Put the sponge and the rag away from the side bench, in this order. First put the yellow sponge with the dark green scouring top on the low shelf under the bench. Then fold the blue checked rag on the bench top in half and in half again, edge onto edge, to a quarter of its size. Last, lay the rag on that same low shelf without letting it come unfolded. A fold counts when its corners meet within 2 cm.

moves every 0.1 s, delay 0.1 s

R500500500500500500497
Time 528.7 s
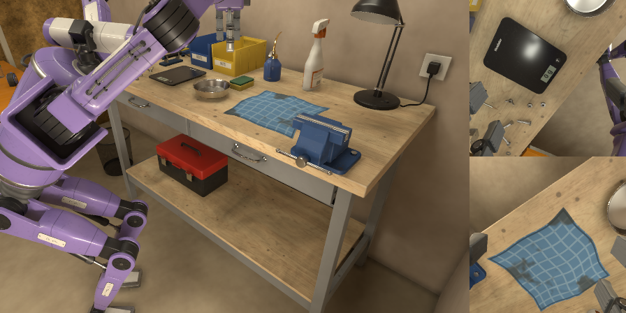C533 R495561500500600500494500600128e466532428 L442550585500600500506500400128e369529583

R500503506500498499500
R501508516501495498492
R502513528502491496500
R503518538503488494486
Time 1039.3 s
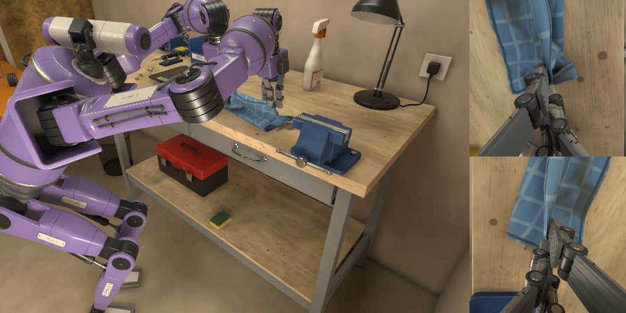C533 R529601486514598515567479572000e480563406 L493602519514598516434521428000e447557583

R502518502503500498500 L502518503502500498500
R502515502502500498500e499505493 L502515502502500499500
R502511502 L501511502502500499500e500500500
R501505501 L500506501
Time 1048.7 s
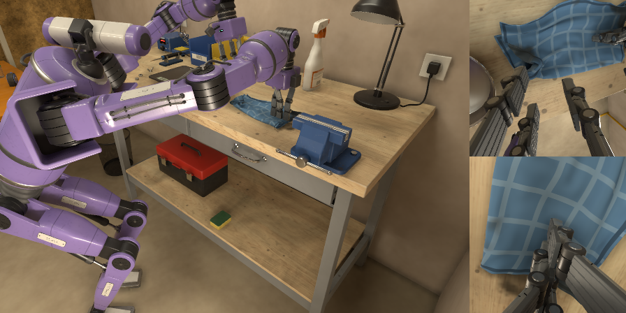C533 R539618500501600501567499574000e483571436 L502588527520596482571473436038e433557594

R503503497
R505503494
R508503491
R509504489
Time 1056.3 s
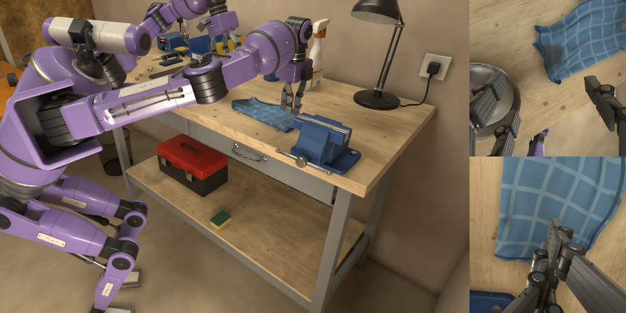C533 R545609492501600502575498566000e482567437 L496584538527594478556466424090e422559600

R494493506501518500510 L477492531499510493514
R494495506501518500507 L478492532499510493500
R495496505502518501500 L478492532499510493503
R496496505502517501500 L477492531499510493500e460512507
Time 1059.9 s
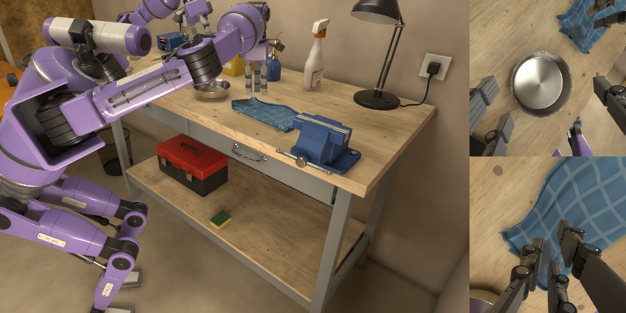C533 R519604523504600501481502402013e478558449 L476577566539585464521454414107e384571610

R492504511500518501500
R492503511500517502500
R492503511501517502500
R491503511500518501500
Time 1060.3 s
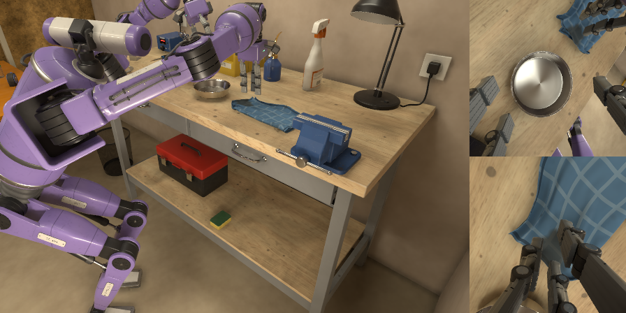C533 R515605528502600500455501411013e476558453 L476577566539585464521454414107e384571610

R491503511500518501500
R491503512500517501500
R492503511500517501500
R493503509500514501500
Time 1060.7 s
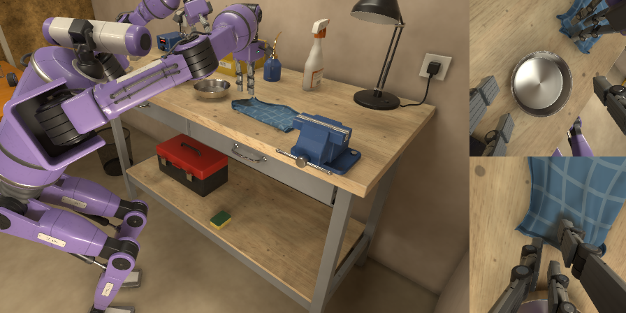C533 R511607533500600500432500427013e475558458 L476577566539585464521454414107e384571610

R495502506500510500500
R498501503500506500500
hold
hold
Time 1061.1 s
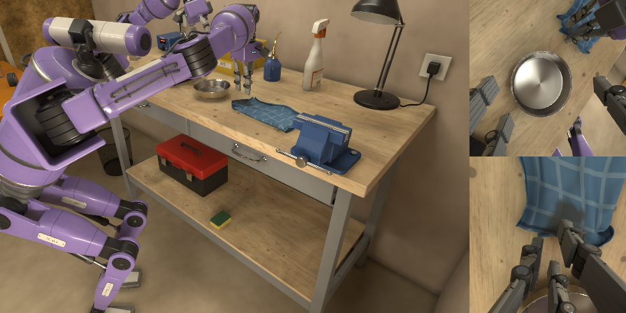C533 R510607535500600500423500437013e474558460 L476577566539585464521454414107e384571610

R499505501
R498510502
R498516502
R498518503
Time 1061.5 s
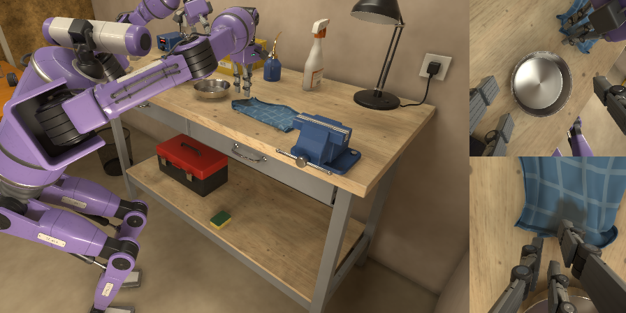C533 R509610536500600500423499437013e474559460 L476577566539585464521454414107e384571610

R498516502
R499512501
R500508500
R500506500
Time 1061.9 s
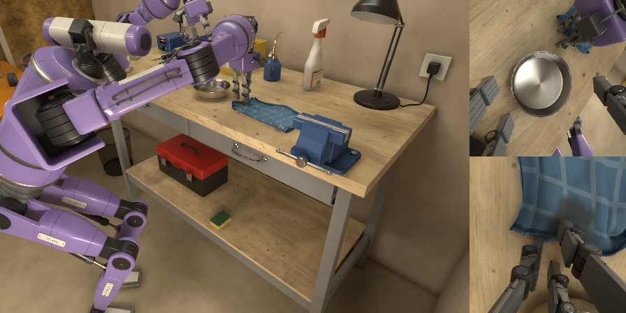C533 R509617536500600499423499437013e476562460 L476577566539585464521454414107e384571610

R500504500
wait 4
R500503500
hold
hold
hold
R500502500500500500506
hold
R499503499501499500512
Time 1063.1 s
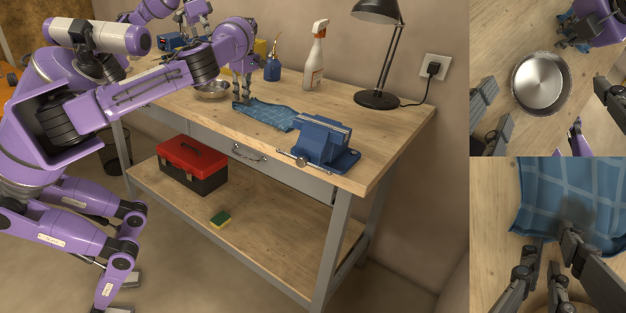C533 R508618536500600499423500437013e476563459 L476577566539585464521454414107e384571610

L500500500
R499503499500500501514
R499503499
R499503499500500501506
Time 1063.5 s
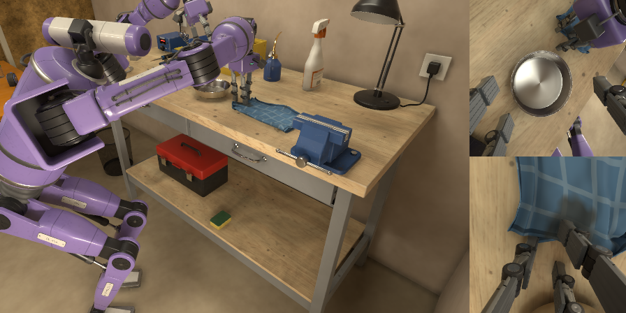C533 R508618536500600500423500436029e476563459 L476577566539585464521454414107e384571610

hold
R499502499500500500506
R499503499
R499503499500500501506
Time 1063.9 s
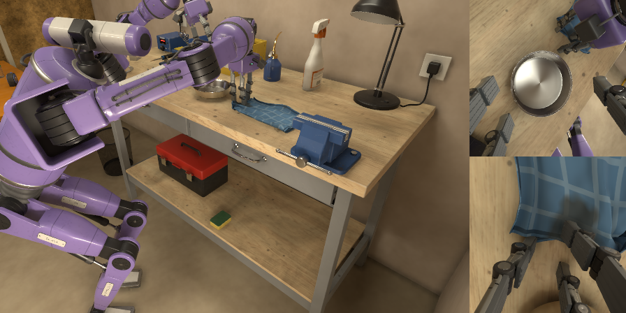C533 R508618536500600500423500436040e476563458 L476577566539585464521454414107e384571610

hold
R499502499500500500506
hold
R499503499
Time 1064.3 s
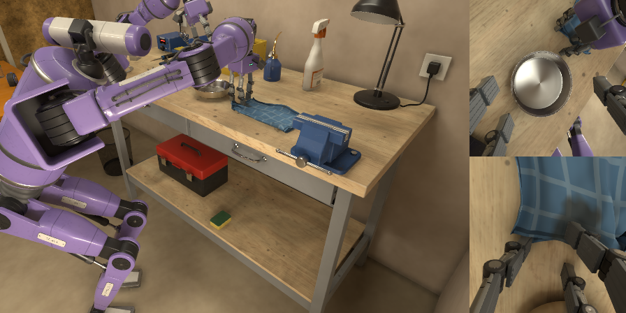C533 R507618535500600500423500436052e477563457 L476577566539585464521454414107e384571610

R499503500500500500497
hold
R500503500500500501509
hold
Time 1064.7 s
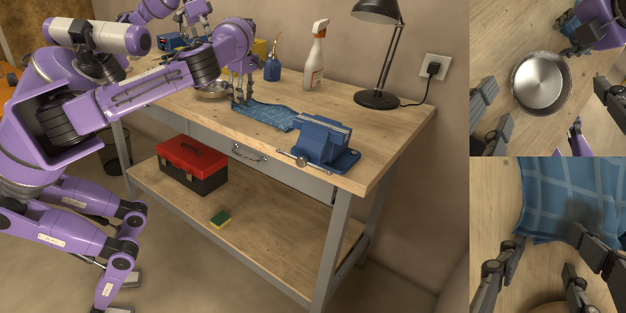C533 R507618535500600500423500436052e477563457 L476577566539585464521454414107e384571610

hold
hold
hold
hold
R499502500500500500504
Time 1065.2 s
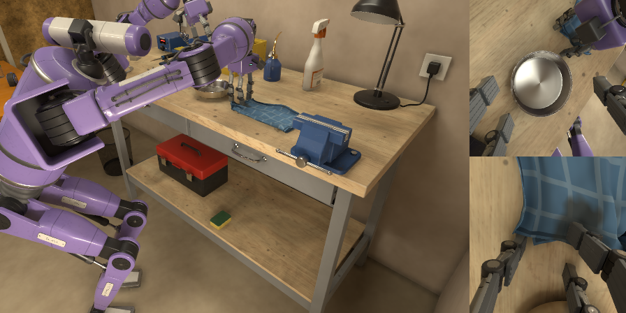C533 R507618535500600500423500436053e477563457 L476577566539585464521454414107e384571610

R498502499
R497502499500500500505
R496502499
R496502499500500500504
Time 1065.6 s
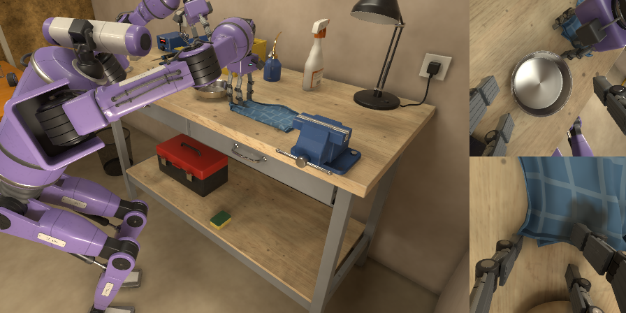C533 R506618535500600500423500436063e477563456 L476577566539585464521454414107e384571610

R496502499
R497501499500500501505
R497501499
R497501499500500500500
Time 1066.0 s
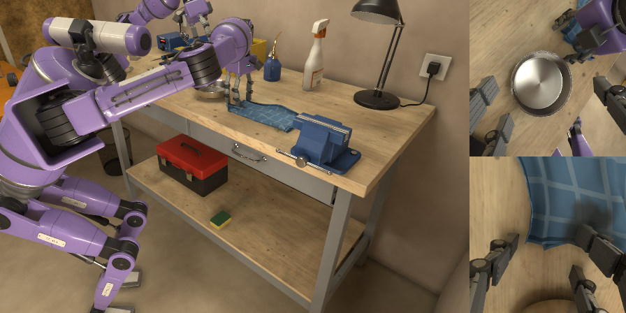C533 R505618534500600500423500436074e477562455 L476577566539585464521454414107e384571610

hold
hold
hold
R501495499
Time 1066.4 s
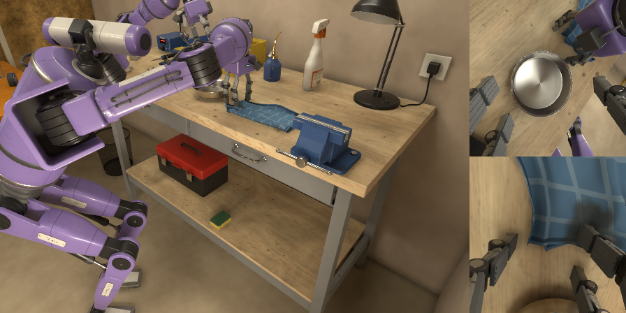C533 R504618534500600500423500436074e477562455 L476577566539585464521454414107e384571610

R503489498
R504482497
R505478496500500500491
R509479497501500499500
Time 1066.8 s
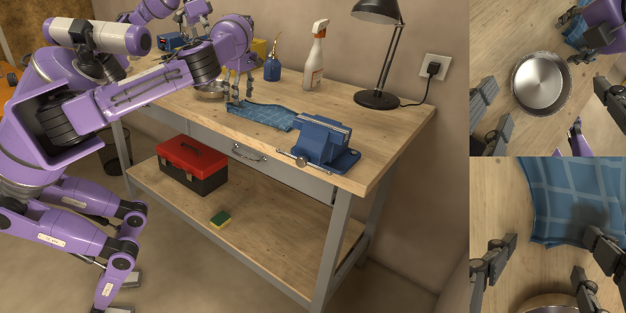C533 R505614533499600500423499436075e477560454 L476577566539585464521454414107e384571610

R513484499502499498472
R517490501503498496500
R519493503504497495460
R520495504505496495460
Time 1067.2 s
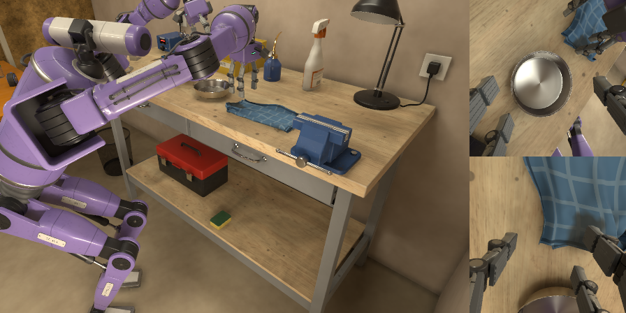C533 R511607533503600503424504435071e476558455 L476577566539585464521454414107e384571610

R522496504505496495460
R522496503505497495473
R520496504505497495482
R517497503504498496500
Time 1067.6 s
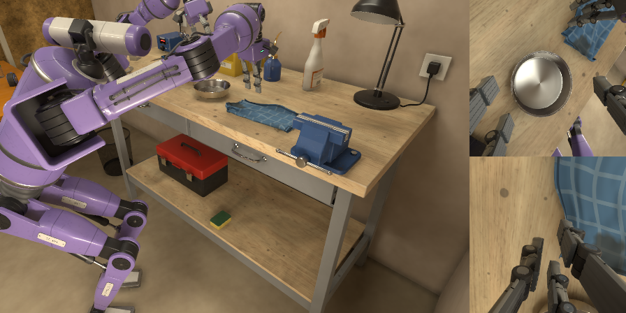C533 R520605534509599510429514431010e476558454 L476577566539585464521454414107e384571610

R513498502503498497500
R507499501
hold
hold
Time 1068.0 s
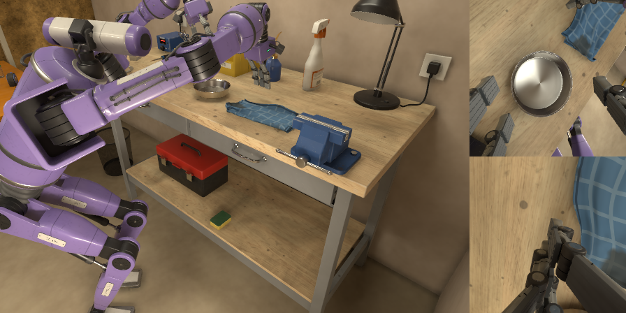C533 R526603535513598515432520430000e476559454 L476577566539585464521454414107e384571610

hold
hold
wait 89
R498505500499496500500
R497512498498492501500
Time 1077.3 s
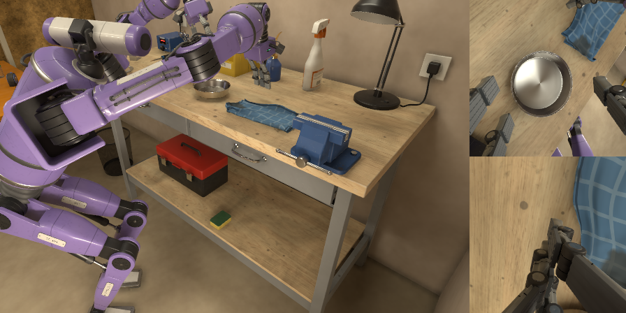C533 R525604535513598515432520429000e476559454 L476577566539585464521454414107e384571610

R496518497497488502500
R495521496497486502500
R495521497497488502500
R496518497498492501500
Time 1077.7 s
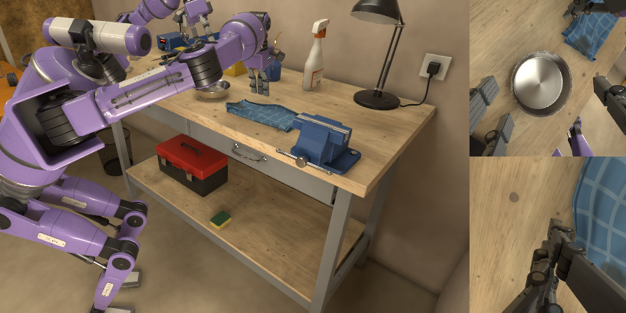C533 R523612534508599513446515417000e478562453 L476577566539585464521454414107e384571610

R497514497
R497511496
R497506495
R496502494
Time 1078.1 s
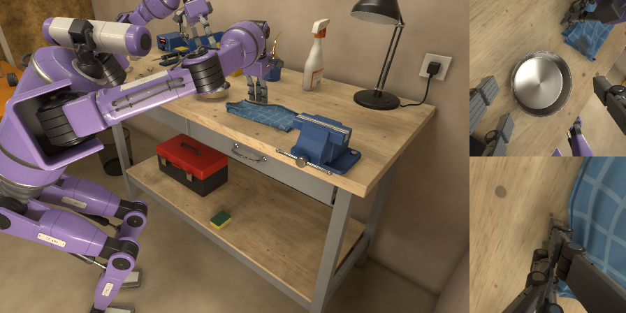C533 R522618532507599512450514415000e479565451 L476577566539585464521454414107e384571610

R495500493
R495500493
R496500493
R496500494
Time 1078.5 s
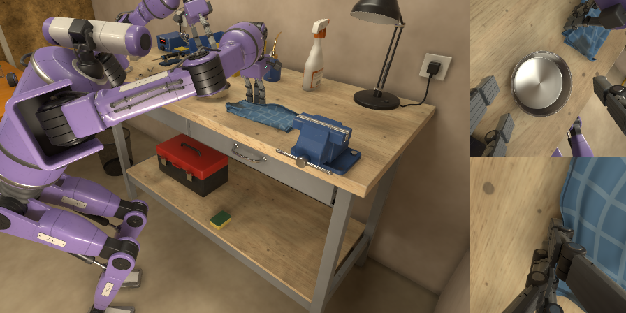C533 R520618529508599512450514415000e480565446 L476577566539585464521454414107e384571610

R495500494
R495500493
R496500494
R497500496
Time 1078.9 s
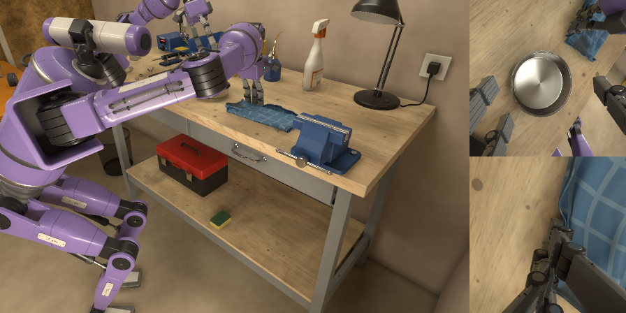C533 R518618527507599512450514415000e481565442 L476577566539585464521454414107e384571610

R499500498
hold
hold
hold
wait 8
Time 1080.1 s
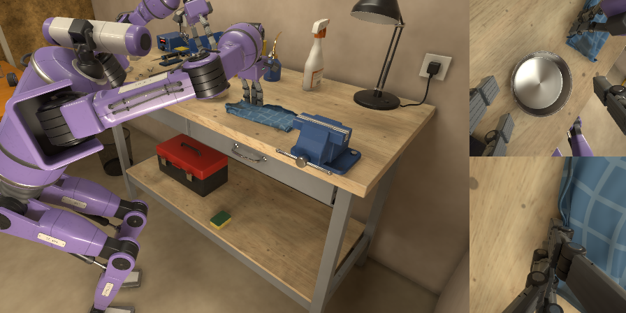C533 R518618526507599512450514415000e481564441 L476577566539585464521454414107e384571610

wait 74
R502500502
R503499504
R505494505
R507488504
R507480502
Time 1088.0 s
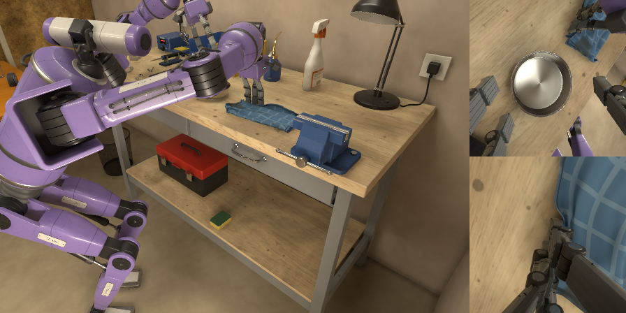C533 R519617527507599512450514415000e481564443 L476577566539585464521454414107e384571610

R507474500500502500513
R507473496500507501500
R505478493500512502528
R505483491500516501500
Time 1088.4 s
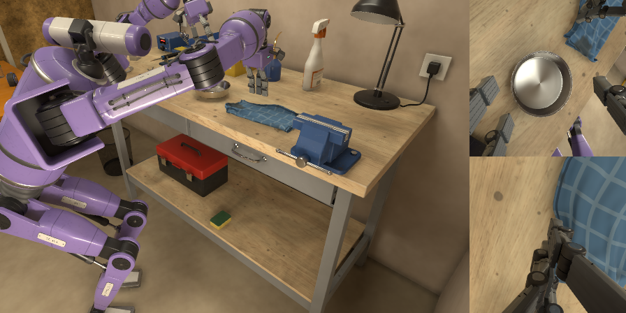C533 R522607527507599512445513417000e479560446 L476577566539585464521454414107e384571610

R505486489500517501540
R504487489501517501528
R504487490501517502523
R504488490500517502500
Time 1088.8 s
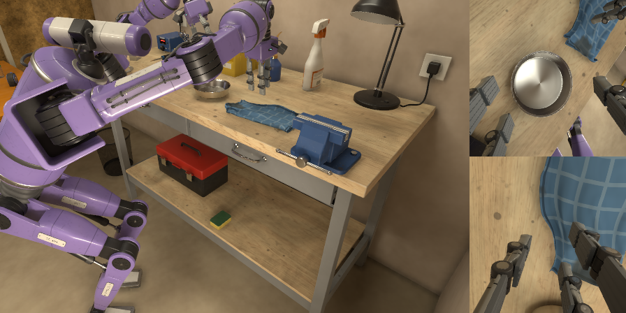C533 R524600523508599511426513434042e478556445 L476577566539585464521454414107e384571610

R504488490500517502522
R504488490500517501500
R503488489500517501521
R503488490501517502500
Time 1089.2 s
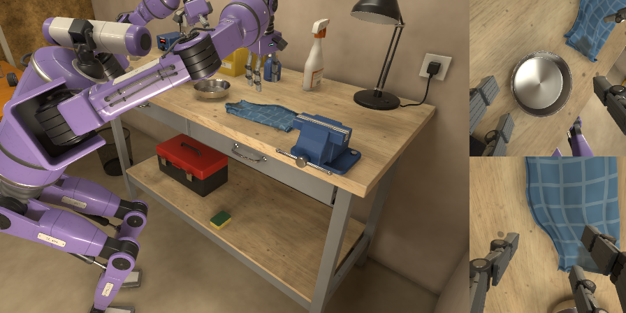C533 R526594518507599509411511455072e477553443 L476577566539585464521454414107e384571610

R504487490501516502521
R504487490500516502500
R504488490500516502516
R503491492500514501500
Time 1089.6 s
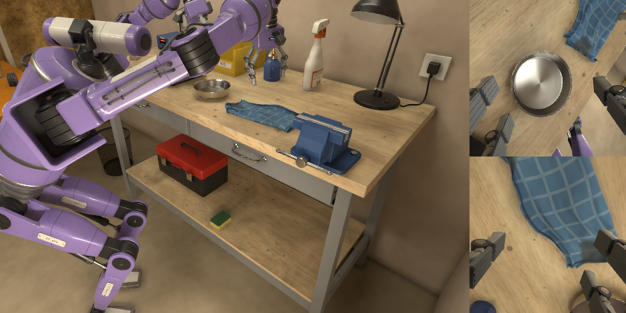C533 R527588513507599508402508480100e476550442 L476577566539585464521454414107e384571610

R502493494500510501500
R501496497500505500500
hold
hold
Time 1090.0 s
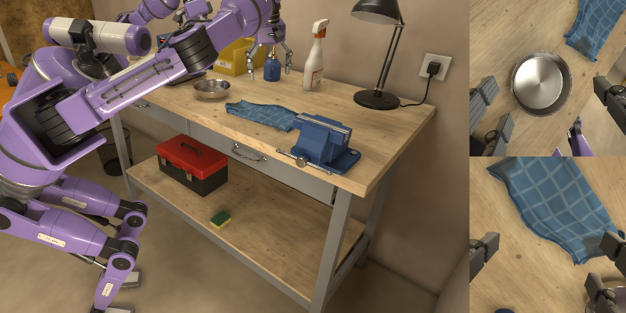C533 R528585511507599508400507496109e475549442 L476577566539585464521454414107e384571610

R499500497500498499494 L505503494502503501495
R497500493501496499484 L511506488505506502482
R496500488501494498500 L518509481507510502500
R495500485502493497474 L521512476509512502470
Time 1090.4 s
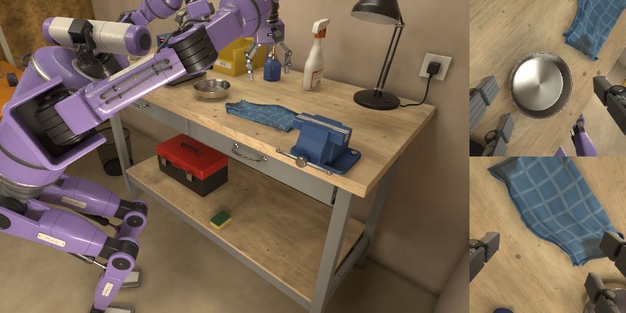C533 R528585509508599508401509493109e476548439 L478579564536587466517458411107e388569609

R495500485502492497500 L522513475510513503500
R495500484502492497479 L523512475510513503472
R495500485502492497500 L523512476509513503500
R494501485501492497486 L522512475509513503483
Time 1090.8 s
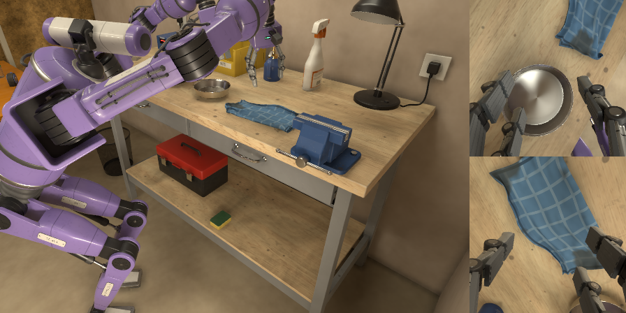C533 R525585503512599512403514482075e476548426 L488584553526593472500471404068e405564607

R494501486501492497500e497498476 L522513476509513502500
R494501487501491497486 L522514476509513502481
R493502488502491496500 L521515478509513503500e536491481
R493504487502491496482 L519517479509514503490
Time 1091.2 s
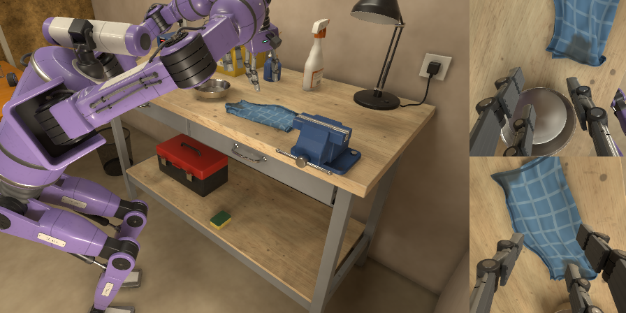C533 R523586497516597516407520470054e475548415 L498590542517597481481484403043e423560600

R491505486501489495500 L517518480508514503500
R489507486501486493479 L515520482507513503496
R488510488501485493500 L513521485506512503500
R488511489501485493480 L511522487505512503496
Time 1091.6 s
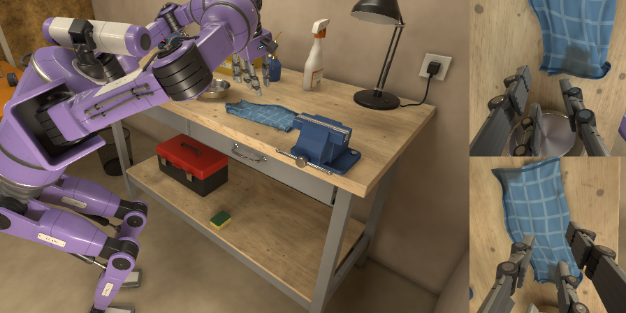C533 R519588491521595521416529454028e474550402 L506598533508599491462495408030e438558591

R488512490501486493500 L510522489505513503500
R488511491501486493486 L509522489504512503500
R490509493501488494500 L507518491504509503500
R493507495501491496500 L505513494503507502500
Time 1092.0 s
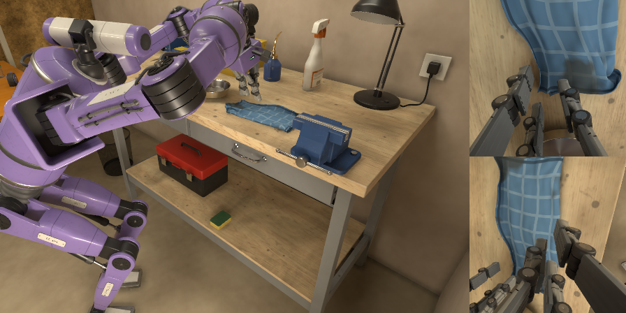C533 R513593486527592528432539438000e471554391 L510608528502600497445499416026e447561585

R497504498 L503506496
R499501500500499500500 L501502499500501500500
hold
hold
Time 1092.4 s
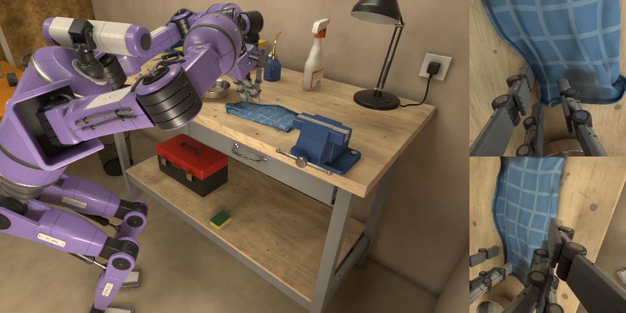C533 R512595485528591531439542433000e470556387 L512611526499600500440500420026e450562582

R500500499
hold
hold
L499500500
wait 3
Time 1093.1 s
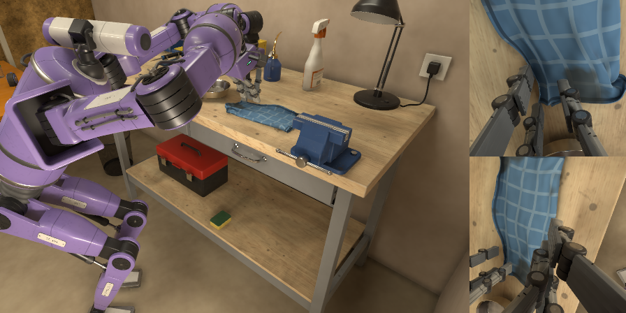C533 R512595485528591531439542433000e470556387 L511611526500600500440500420026e450562583

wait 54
L500502500
L500505500
L500509500e499500501
L500510500
L500508500
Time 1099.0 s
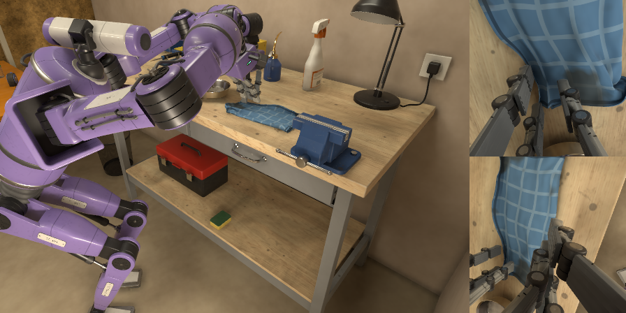C533 R512595485528591531439542433000e470556387 L511614526499600500440500420026e450562583

L500507500500500500492
L500505500
L500503500500500500490
L500503500500500500490
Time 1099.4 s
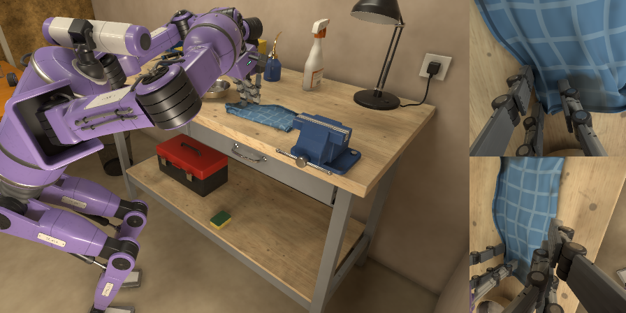C533 R511595485528591531439542433000e470556387 L511616526500600500440500420024e450563583

L500503500500500500492
L500502500500500500493
L500501500
L500501500500500500495
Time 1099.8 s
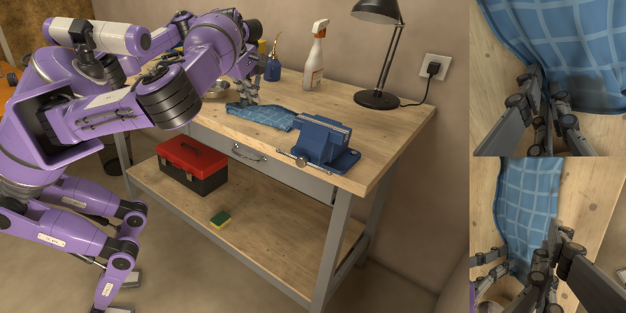C533 R512595485528591531439542433000e470556387 L511617526500600500440500420005e450563583

hold
hold
hold
L499497499
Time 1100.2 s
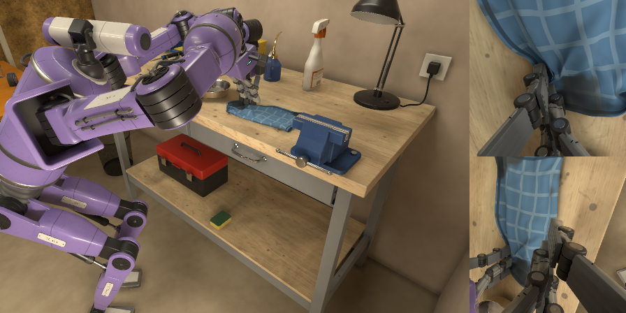C533 R512595485528591531439542433000e470556387 L511618526500600500440500420000e450563583

L497494498
L495492497
L493490497
L492491496
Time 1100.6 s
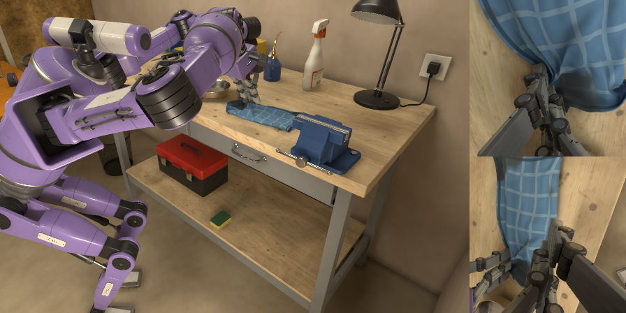C533 R512595485528591531439542433000e470556387 L510615525500600500440500420000e450563583

L492493494
L493495494
L494497496
L497498498
